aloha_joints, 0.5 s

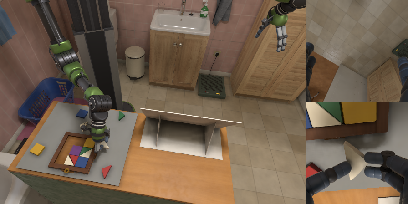R joints -17 17 78 -31 -68 -127, 611 -111 59, 0 0 -100, -86 51 0, 17, tips 0 -17 128, 12 18 131, -12 17 131. L joints 45 90 0 -29 -110 -48, 546 753 415, 10 10 -99, -99 0 -10, 126, tips 0 75 145, 12 -74 147, -12 -74 147. Torso joints 781. Base. Camera 1108 -76 897, -60 26 -75, 36 93 3
[0.782, 1.574, 0.003, -0.504, -1.921, -0.834, 1.00, 0.000, 0.075, 0.145, 0.012, -0.074, 0.147, -0.012, -0.074, 0.147, -0.297, 0.290, 1.361, -0.534, -1.189, -2.224, 0.14, 0.000, -0.017, 0.128, 0.012, 0.018, 0.131, -0.012, 0.017, 0.131, 0.781, 0.000, 0.000, 0.000]

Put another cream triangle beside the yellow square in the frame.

[0.781, 1.568, 0.013, -0.505, -1.925, -0.836, 1.00, 0.000, 0.075, 0.145, 0.012, -0.074, 0.147, -0.012, -0.074, 0.147, -0.210, 0.158, 1.514, -0.720, -1.578, -1.710, 0.02, 0.000, -0.005, 0.121, 0.012, 0.008, 0.126, -0.012, 0.006, 0.126, 0.781, 0.000, 0.000, 0.001]
